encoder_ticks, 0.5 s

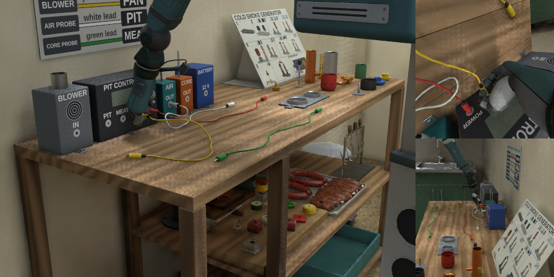R joints -23 74 74 10 -102, 659 217 840, 61 -38 -69, -24 75 -62, 1, tips 17 35 107, 19 58 107, 7 45 63. Torso joints 803. Base. Camera -511 832 1192, 78 -55 -30, -58 -81 -2
1785,2895,2884,2164,887,1,17,35,107,19,58,107,7,45,63,803,0,0,2048

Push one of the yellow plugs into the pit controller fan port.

1785,2898,2876,2168,887,0,20,54,96,22,41,98,7,45,63,803,0,0,2048
